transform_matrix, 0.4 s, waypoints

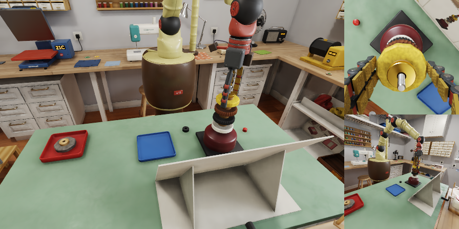R 685 1 231, 0 0 -100, 64 -77 0, 82. Base. Camera 1150 -380 547, -77 28 -57, 33 94 0
matrix: 0.767 0.641 0.002 0.685 0.641 -0.767 -0.001 0.001 0.001 0.002 -1.000 0.231; gripper: 0.082
base: 0.000 0.000 0.000

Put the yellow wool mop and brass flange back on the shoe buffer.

matrix: 0.774 0.633 0.002 0.685 0.633 -0.774 0.002 0.001 0.003 0.000 -1.000 0.230; gripper: 0.106
